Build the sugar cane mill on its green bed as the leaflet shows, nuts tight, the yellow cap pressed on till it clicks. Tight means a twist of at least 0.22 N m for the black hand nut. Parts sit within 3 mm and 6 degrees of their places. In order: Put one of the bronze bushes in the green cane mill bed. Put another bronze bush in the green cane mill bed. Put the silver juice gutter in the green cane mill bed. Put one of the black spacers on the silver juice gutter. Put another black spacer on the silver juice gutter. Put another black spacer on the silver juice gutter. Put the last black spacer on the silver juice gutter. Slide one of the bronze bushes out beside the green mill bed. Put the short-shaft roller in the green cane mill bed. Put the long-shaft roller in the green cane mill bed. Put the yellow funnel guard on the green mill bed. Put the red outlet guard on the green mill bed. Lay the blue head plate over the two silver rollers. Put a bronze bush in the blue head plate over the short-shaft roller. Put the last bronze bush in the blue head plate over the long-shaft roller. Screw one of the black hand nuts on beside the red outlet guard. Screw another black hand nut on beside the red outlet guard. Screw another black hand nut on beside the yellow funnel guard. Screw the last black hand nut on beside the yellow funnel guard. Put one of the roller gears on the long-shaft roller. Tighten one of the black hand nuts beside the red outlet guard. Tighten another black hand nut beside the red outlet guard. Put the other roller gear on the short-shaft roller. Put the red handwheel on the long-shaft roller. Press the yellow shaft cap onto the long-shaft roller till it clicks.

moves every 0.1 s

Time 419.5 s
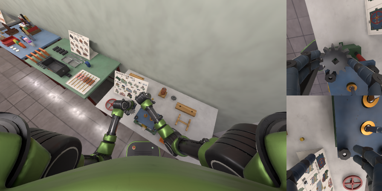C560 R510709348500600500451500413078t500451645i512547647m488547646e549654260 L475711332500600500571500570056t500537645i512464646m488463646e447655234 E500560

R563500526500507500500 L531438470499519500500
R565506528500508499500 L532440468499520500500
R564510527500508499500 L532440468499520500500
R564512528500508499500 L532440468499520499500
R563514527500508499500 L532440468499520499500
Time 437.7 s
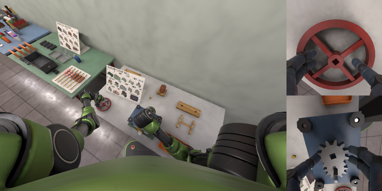C560 R513674301500600500450500414056t500463645i512536646m488536646e567655239 L398732357500600500596500527074t500546645i512455646m488455646e423643285 E500560

R501504499
R501505498499500501500 Lt500495500i500505500m500505500
R501505498499500501500 Lt500495500i500505500m500505500
R501505498 Lt500495500i500505500m500505500
R501505499 Lt500495500i500505500m500505500
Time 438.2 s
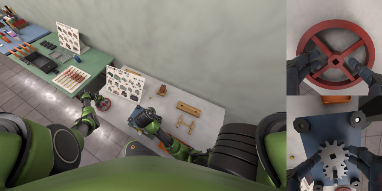C560 R512677300499600499450498414056t500463645i512536646m488536646e568655239 L398732357500600500596500527058t500538645i512463646m488463646e423643285 E500560

R501506499 Lt500495500i500505500m500505500
R501507499 Lt500495500i500505500m500505500
Lt500495500i500505500m500505500
Lt500495500i500505500m500505500
Lt500495500i500505500m500505500
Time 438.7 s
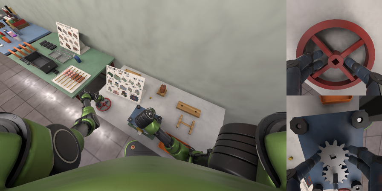C560 R512679300499600499449498414056t500463645i512536646m488536646e568655238 L398732357500600500596500527044t500531645i512469646m488469646e423643285 E500560

Lt500495500i500505500m500505500
Lt500495500i500505500m500505500
R501499499 Lt500495500i500505500m500505500
Lt500498500i500505500m500504500
Lt500501500i500499500m500501500
Lt500487496i500509498m500509498
Lt500474490i500519494m500518494
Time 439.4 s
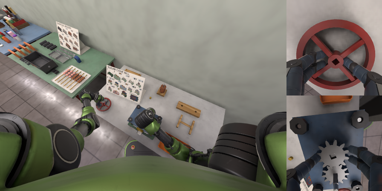C560 R513679300499600499450498414056t500463645i512536646m488536646e569655238 L398732357500600500596500527034t500526645i512474647m488475646e423643285 E500560

Lt500465483i500527490m500526490
Lt500468484
R501499498 Lt500468484i500527489m500527489
Lt500472487i500526490m500526490
Lt500477491i500521493m500521493
Lt500479492i500520493m500520493
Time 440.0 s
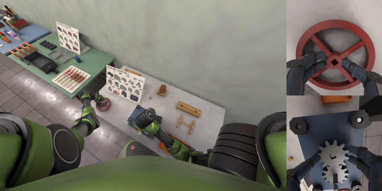C560 R513679300499600499449498414056t500463645i512536646m488536646e569655238 L398732357500600500596500527030t500523644i512476646m488476646e423643285 E500560

hold
R501500499 L500492499
R501503499 L500481499
R501505499 L500472499t500476491i500521493m500521493
R501506499 L501467499t500473488i500524491m500524491
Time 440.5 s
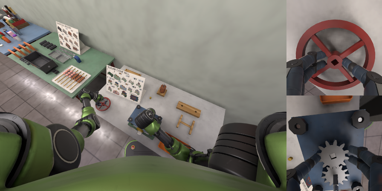C560 R513680300499600498450498414056t500463645i512536646m488536646e569655237 L398728357500600500596500527030t500523644i512476646m488476646e425644283 E500560

R501505498 L501471499t500470486i500526490m500526490
Lt500469485i500527489m500527489
L501490499
L501496499
hold
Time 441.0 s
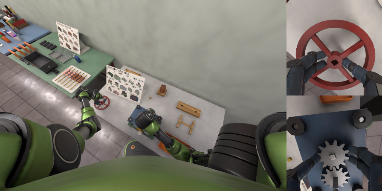C560 R513682300499600499449498414056t500463645i512536646m488536646e570655237 L398722357500600500596500527030t500523644i512476646m488476646e426645281 E500560

hold
Rt500509499i500492499m500492499
R501499499t500501500i500500501m500499500
Rt500499500i500502500m500502500
R501498499t500498500i500503500m500503500
Rt500496500i500504500m500504500
R501496499t500493500i500507500m500507500
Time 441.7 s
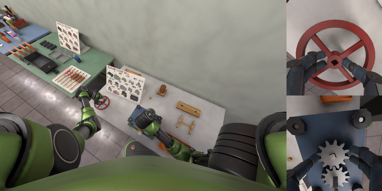C560 R513681300499600499450498414062t500460645i512539647m488539646e570655237 L398722357500600500596500527030t500523644i512476646m488476646e426645281 E500560

R501486499t500492500i500506500
R503476502500499500500t500494500
R512472515500494500500t500498500
R522476530500488500500
R527486546501484500500
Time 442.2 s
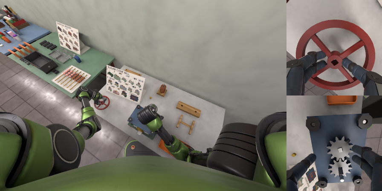C560 R516673306499600498456498410075t500453645i512545647m488545646e567655239 L398722357500600500596500527030t500523644i512476646m488476646e426645281 E500560

R525494555501482500500
R519503561502482500500
R514511563502483499500
R509518563502485500500
R506525561502486500500
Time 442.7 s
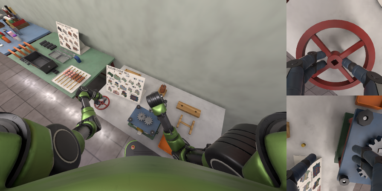C560 R523676331500600498479498402075t500453645i512545647m488545646e559656245 L398722357500600500596500527030t500523644i512476646m488476646e426645281 E500560

R503534555501488500500
R502542549501490500500
R501548545501492500500
R501551543502493501500
R501552543502494501500
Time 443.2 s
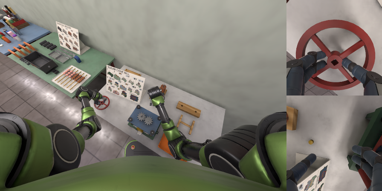C560 R523693351500600499492499400075t500453645i512545647m488545646e555655255 L398722357500600500596500527030t500523644i512476646m488476646e426646281 E500560

R500552542502494501500
R500551543501494500500
R499550543501493500500 Lt500470486m500528488
R499549544501493500500
R499547542501493501500
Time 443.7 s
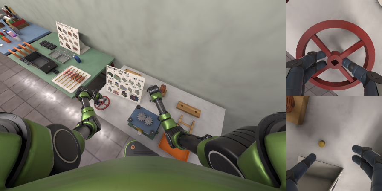C560 R523714369500600499501499400075t500453645i512545647m488545646e551653268 L398722357500600500596500527030t500523644i512476646m488476646e426646280 E500560

R500539536501494501500
R500530527501495501500
R500518516
R500509507501498500500
hold
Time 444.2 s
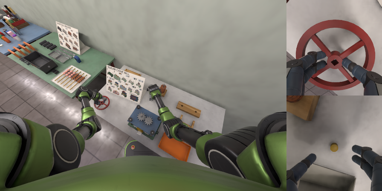C560 R523724378500600499506499400075t500453645i512545647m488545646e548649280 L398722357500600500596500527030t500523644i512476646m488476646e426646280 E500560

hold
hold
R501503499t500505500i500496500m500495500
R501506499t500513500i500488500m500488500
R501511499501500500500m500488500
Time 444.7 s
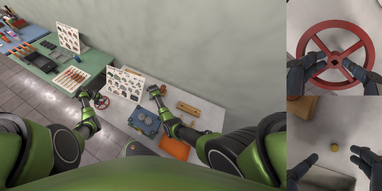C560 R522725378500600500507500400066t500458645i512542647m488541646e548648280 L398722357500600500596500527030t500523644i512476646m488476646e426646280 E500560

R501515499t500512500i500488500m500488500
R501519499t500502500i500498500m500498500
R501521499t500507499i500495499m500495499
R501519499t500501500i500499500m500499500
R501514499t500506499i500494499m500495499
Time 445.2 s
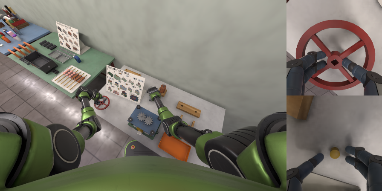C560 R523733378500600500507500400044t500469645i512531646m488530646e547647282 L398722357500600500596500527030t500523644i512476646m488476646e426646280 E500560

R501507499t500501501i500497500m500498501
R501503498t500504500i500497500m500497500
Rt500509498i500493499m500493499
Rt500499500i500500501m500499500
Rt500497501
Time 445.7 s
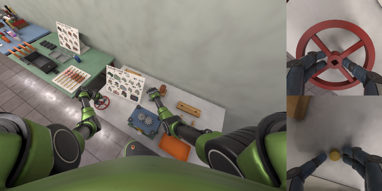C560 R523734378500600501507501400033t500475644i512526646m488525646e547647283 L398722357500600500596500527030t500523644i512476646m488476646e426646280 E500560

Ri500503501m500503501
Rt500503501i500495500m500496501
Lt500470487i500528488
Rt500505500m500495500
Rt500506500i500495500m500494500
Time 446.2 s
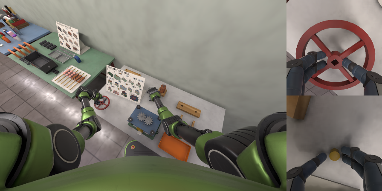C560 R522734378500600500507500400030t500475646i512522646m488524647e547647283 L398722357500600500596500527030t500523644i512476646m488476646e426646280 E500560

Rt500505500i500495500m500494500
Rt500505500i500495500
Rt500505500i500495500m500494500
Rt500505500i500495500m500494500
Rt500505500i500495500m500494500
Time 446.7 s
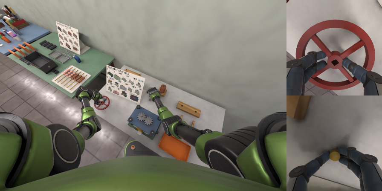C560 R523734378500600501507501400015t500483646i512516647m488515647e547647283 L398722357500600500596500527030t500523644i512476646m488476646e426646280 E500560

R501500499t500500499i500500499m500494500
Rt500502499i500499499m500499499
Rt500507497i500494498m500496498
Rt500514495i500490497m500492497
Rt500512495m500492497
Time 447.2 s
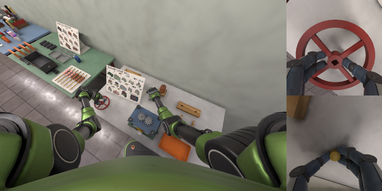C560 R523734378500600500507500400012t500485645i512515646m488513646e547647283 L398722357500600500596500527030t500523644i512476646m488476646e426646280 E500560

Rt500512496m500491497
Ri500490497
hold
hold
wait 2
R501493499
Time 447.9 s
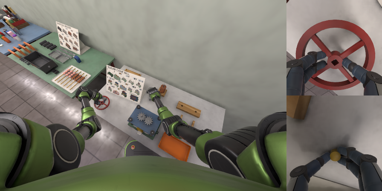C560 R523734378500600500507500400011t500485645i512515647m488513646e547647283 L398722357500600500596500527030t500523644i512476646m488476646e426646280 E500560

R501482499
R501473499
R501469499
R501474498
hold
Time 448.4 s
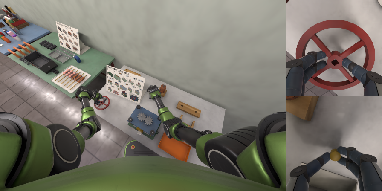C560 R523726378500600501507501400011t500485645i512515647m488513646e548649280 L398722357500600500596500527030t500523644i512476646m488476646e426646280 E500560

R501492499
Ri500489496
hold
hold
R502489491500502500500 L512489494
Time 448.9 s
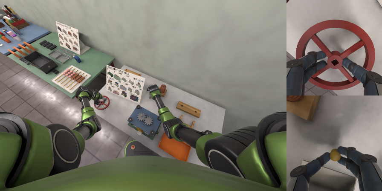C560 R523724378500600500507500400011t500485645i512515647m488513646e548649279 L398722357500600500596500527030t500523644i512476646m488476646e426646280 E500560

R504477481500505500500 L524481488
R506463469500508500500 L538470481
R508454461500511500500i500488496 L548463475
R509448456500512500500t500513495i500487495m500490496 L553459473
R509446454500513500500i500486495m500489496 L556458472
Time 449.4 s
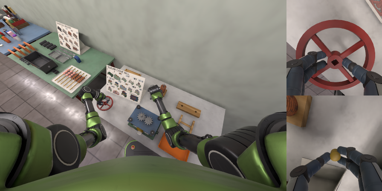C560 R524712369500600501498501400011t500485645i512515647m488513646e552653267 L410713351500600501596500527030t500523644i512476646m488477646e436652268 E500560

R509446454500513500500 L555458473499499500500
R509446455499513499500t500514494 L555458472
R509446455499512499500 L555458472
R509445454499512499500 L556457472500500500500
R509445454499513500500 L556457472500500500500
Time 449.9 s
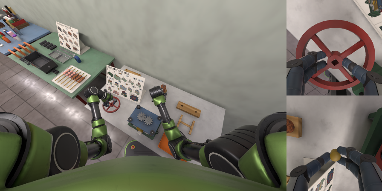C560 R528688350501600502479502402011t500485645i512514647m488512646e555655254 L434695340499600500596501528030t500523644i512477646m488477646e445655254 E500560

R509445454499513500500 L556457472
R509446455499513500500 L555458472
R508448456499512499500 L555458473
R507455462499510499500 L555459473
R505465470499508499500 L556459473500499500500
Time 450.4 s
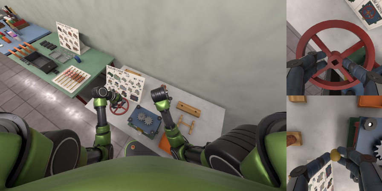C560 R531669334501600502463502407010t500485645i512514647m488512646e557656249 L454680330499600500596501528030t500523644i512477646m488477646e448656245 E500560

R504478482499505500500 L557460472
L558462472
R501496496 L560467471
L562474470499500500500
L564481469
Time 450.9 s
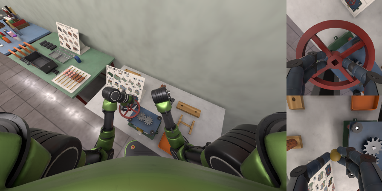C560 R532662328501600501458501409010t500485645i512514647m488512646e557656249 L477665319498600500596502529029t500523644i512477646m488477646e448656243 E500560

L562488469
L551499475
L536508483
L520510491
hold
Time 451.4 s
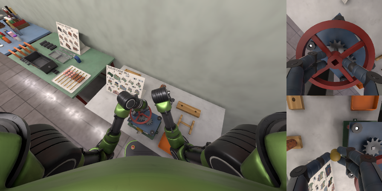C560 R532662328501600501458501409010t500485645i512514647m488512646e556656249 L498664309497600499596503529029t500523644i512477646m488477646e447656243 E500560

hold
hold
hold
L499503499500499498500
L498509499500498498500
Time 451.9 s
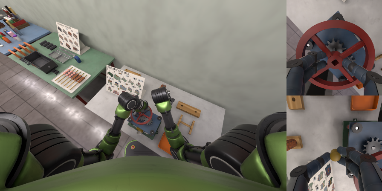C560 R532662328501600501458501409010t500485645i512514647m488512646e556656249 L499665309499600499596502529029t500523644i512477646m488477646e446656242 E500560

L498513499
L499513499500499499500
L500511499
L500508499
L500506499
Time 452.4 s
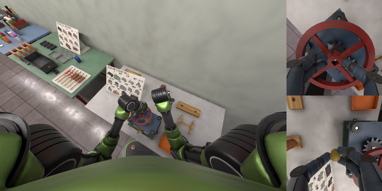C560 R532662328501600501458501409010t500485645i512514647m488512646e557656249 L499671309500600499595501530029t500523644i512477646m488477646e445656239 E500560

L500506499
hold
Rt500513495i500486494m500490496 L500502499
hold
hold
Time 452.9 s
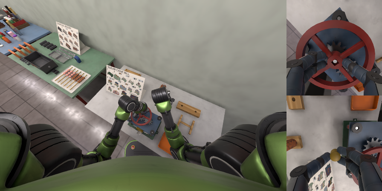C560 R532662328501600501458501409010t500485645i512514646m488512646e557656249 L499672309500600499595501530029t500523644i512477646m488477646e444656238 E500560

hold
L500503499
L500507499
L500510499
L500510499
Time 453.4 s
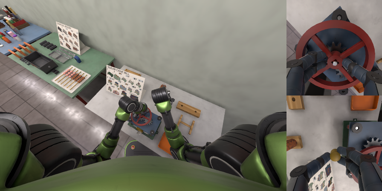C560 R532662328501600501458501409010t500485645i512514646m488512646e557656249 L499674309500600499595501530029t500523644i512477646m488477646e443656237 E500560

Lt500471488m500528488
hold
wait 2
L500499499t500477491i500520492m500521492
Lt500492498i500507498m500507498
L500498499t500501500i500499500m500499500
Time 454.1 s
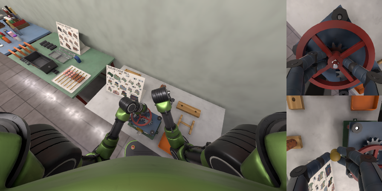C560 R532662328501600501458501409010t500485645i512514646m488512646e557656249 L499677309500600499595501530030t500524645i512477646m488477646e443655236 E500560

Lt500502500i500498500m500498500
Lt500503500i500497500m500497500
L500496499t500503500i500497500m500496500
L500485499t500510500i500489500m500489500
R498500498 L498473500500499500500
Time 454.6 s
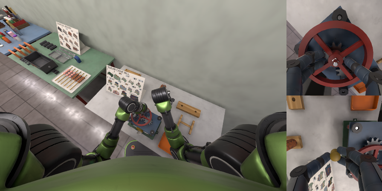C560 R532662328501600501458501409010t500485645i512514646m488512646e557656249 L499675309500600499595501530042t500530645i512471646m488471646e443655236 E500560

R490500494500497500500 L487466505500495500500i500493500m500493500
R479500488500492500500 L473467512500489500500
R466501480500487500500 L456478519500483500500
R455501474500483500500 L445490525500479500500
R449502469500481500500 L439500527500477500500
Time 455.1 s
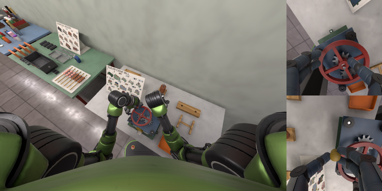C560 R523662323501600501469501405010t500485645i512514646m488512646e557656247 L487664315501600499590500545055t500537645i512465646m488464646e446656240 E500560

R446502468500480500500 L439504527500477501500
R447502468500479500500 L447504523500480501500
R450504470500480501500 L459503518500484501500
R461508477500485501500 L475502511500490501500
R474512484499490501500 L488501505
